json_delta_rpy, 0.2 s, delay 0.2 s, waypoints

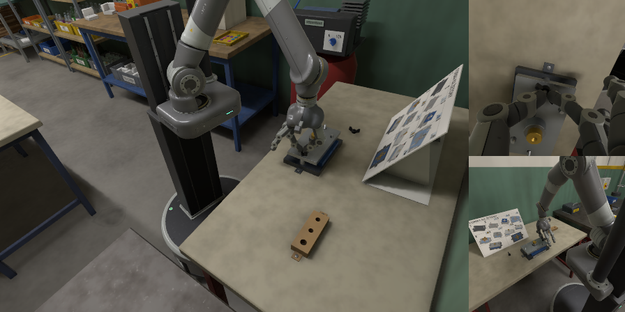R 454 178 92, 1 0 -100, -92 -39 -1, 0, tips 0 -13 171, 30 97 175, 0 11 177, -30 99 175. Base. Camera 907 -425 725, -62 43 -66, 64 76 -10

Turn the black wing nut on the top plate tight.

{"arm": {"position": {"x": 2.5, "y": 0.1, "z": 12.0}, "rotation": {"roll": 0.1, "pitch": 0.3, "yaw": -1.6}, "thumb": {"thumb_x": 0.0, "thumb_y": -1.0, "thumb_z": 0.6}, "index": {"index_x": 0.0, "index_y": -0.2, "index_z": 0.1}, "middle": {"middle_x": 0.0, "middle_y": -0.4, "middle_z": -0.5}, "ring": {"ring_x": 0.0, "ring_y": -0.5, "ring_z": 0.3}}, "base": {"forward": 0.1, "left": 0.0, "turn_left": 0.0}}
